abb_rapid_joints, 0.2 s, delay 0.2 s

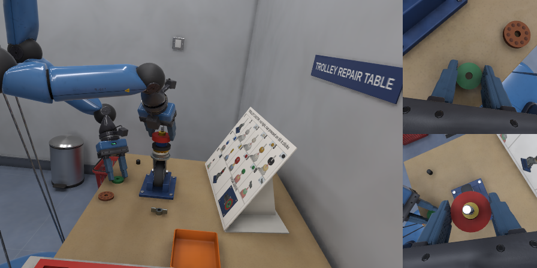R joints -11 4 92 29 -76 123, 511 -29 207, 24 52 -82, 91 -42 0, 57. L joints -13 -7 69 39 -46 104, 381 43 20, 24 -52 -82, -91 -42 0, 37. Torso joints 845. Base. Camera 421 -837 499, 24 91 -33, 97 -22 12
T_ROB_R: MoveAbsJ [-10.6,4.4,92.2,28.9,-76.4,123.4], vmax, fine, tool0;
T_ROB_R: g_MoveTo 56.5;
T_ROB_L: MoveAbsJ [-12.9,-7.4,69.4,39.3,-45.9,103.9], vmax, fine, tool0;
T_ROB_L: g_MoveTo 37.0;
Set_torso [845.0];
Set_base [0.0,0.0,0.0];

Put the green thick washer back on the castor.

T_ROB_R: MoveAbsJ [-10.4,4.4,92.1,28.9,-76.3,123.2], vmax, fine, tool0;
T_ROB_R: g_MoveTo 70.5;
T_ROB_L: MoveAbsJ [-12.9,-7.4,69.6,39.2,-46.1,104.1], vmax, fine, tool0;
T_ROB_L: g_MoveTo 0.0;
